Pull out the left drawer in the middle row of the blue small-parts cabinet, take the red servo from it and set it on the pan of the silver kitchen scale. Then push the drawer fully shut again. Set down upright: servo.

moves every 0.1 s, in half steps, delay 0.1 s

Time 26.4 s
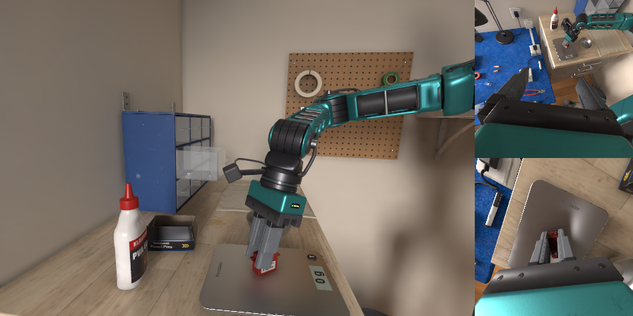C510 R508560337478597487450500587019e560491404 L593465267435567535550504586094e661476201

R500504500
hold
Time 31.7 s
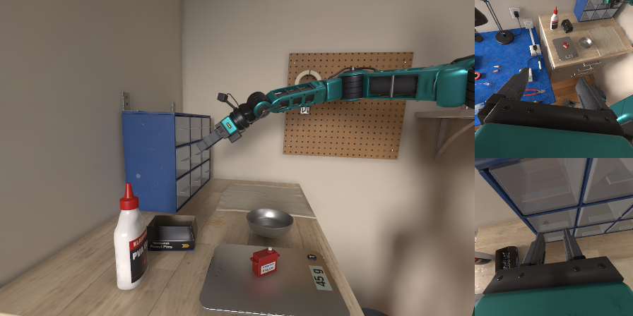C510 R471520422421560510513500599042e584471426 L593466267435567535551504586094e661476201

R553460491498500499524
R536472495
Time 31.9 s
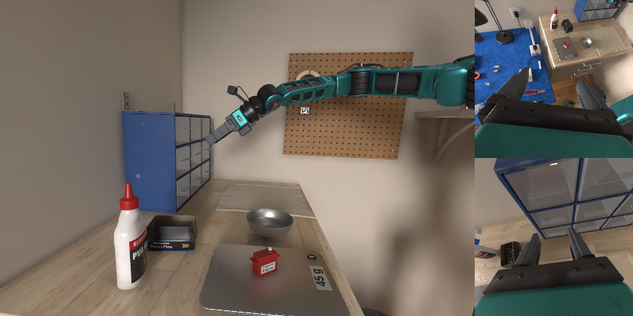C510 R478515421421560511513500599060e591467429 L593466267435567535550504586094e661476201

R523482496
R512492498
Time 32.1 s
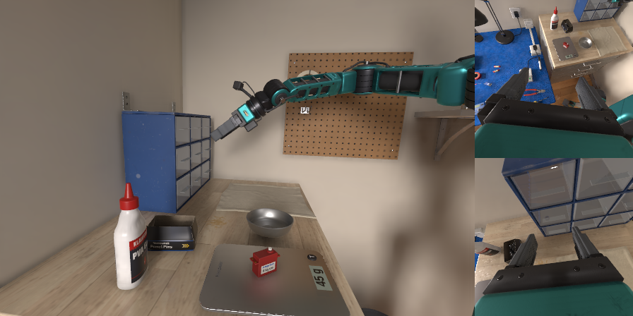C510 R481512420421560510513500599070e595465430 L593465267435567535550504586094e661476201

hold
hold
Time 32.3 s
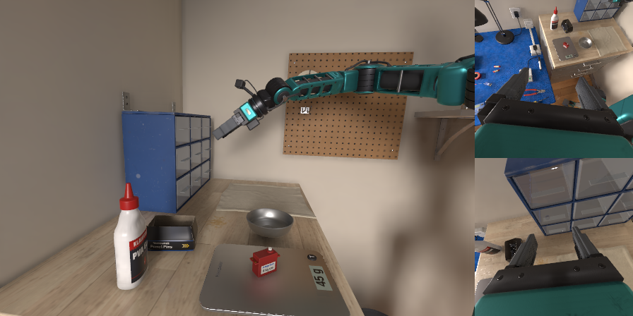C510 R482511420421561510513500599070e596465431 L593465267435567535550504586094e661476201

R500500500
hold
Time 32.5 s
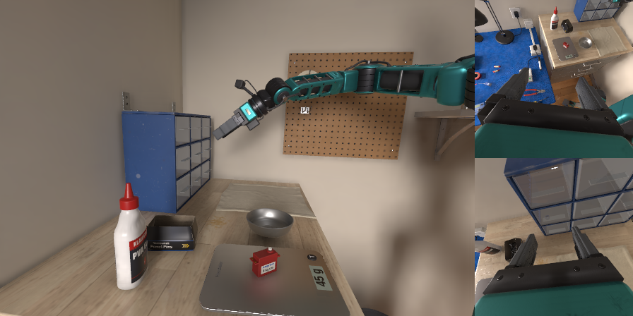C510 R482511420421561510513500599070e596465431 L593465267435567535551504586094e661476201

hold
hold
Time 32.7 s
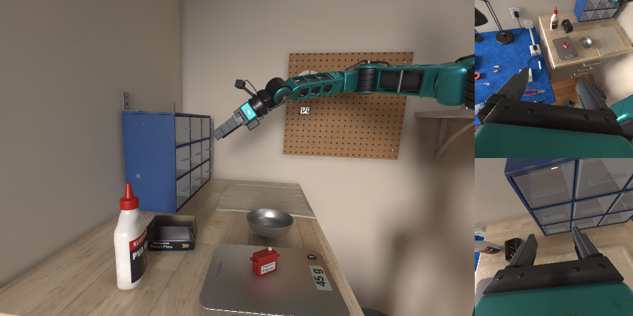C510 R482511420421561510513500599070e596465431 L593465267435567535550504586094e661476201

hold
hold
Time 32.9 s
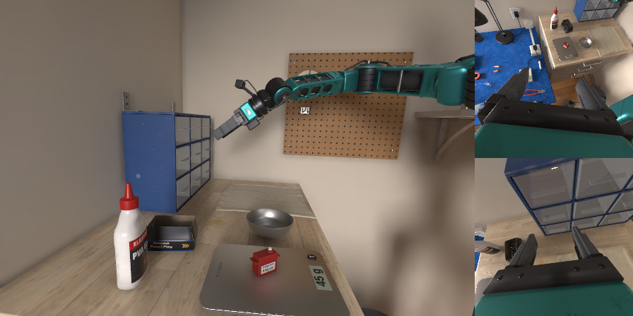C510 R482511420421561510513500599070e596465431 L593465267435567535550504586094e661476201

done
